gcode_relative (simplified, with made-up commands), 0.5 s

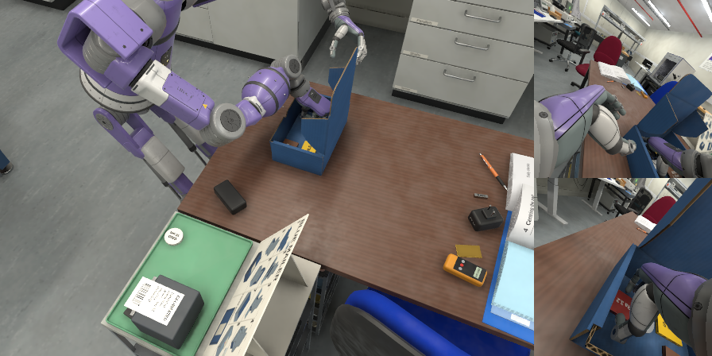R 449 162 748, 0 -1 -100, 100 3 0, 29, tips 16 17 107, 16 77 108, 6 45 65, -10 42 57. L 460 324 892, 3 -91 -42, -100 -4 1, 52, tips 15 -14 124, 21 -81 126, 4 -80 125, -12 -81 122. Base. Camera 768 -765 1771, -29 52 -80, 90 44 -4

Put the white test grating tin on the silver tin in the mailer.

T1 G91 G1 X-1.3 Y0.2 Z3.0 A0.0 B0.0 C0.0 S36.3
T1 M100 (thumb) -0.8 -4.5 3.8
T1 M100 (index) -1.0 4.3 5.5
T1 M100 (middle) 0.0 -1.5 9.3
T1 M100 (ring) 0.0 -1.4 8.6
T2 G91 G1 X0.0 Y0.0 Z0.0 A0.0 B0.0 C0.0 S51.7
